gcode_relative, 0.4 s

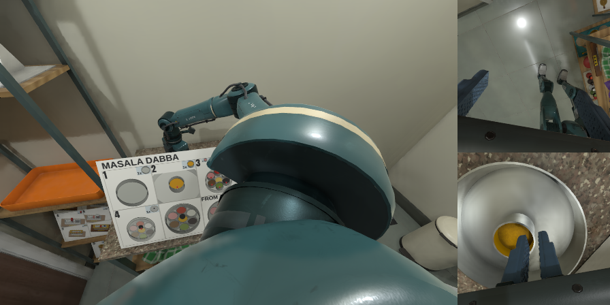R 478 -457 907, 1 0 -100, -98 22 -1, 14. L 439 330 1263, 0 0 -100, 0 -100 0, 110. Base. Head -66 43. Camera 63 -76 1440, 30 -67 -68, -91 -41 0

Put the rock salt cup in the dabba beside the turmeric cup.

T1 G91 G1 X-58.3 Y-31.3 Z22.7 A0.6 B0.3 C-10.4 S23.6
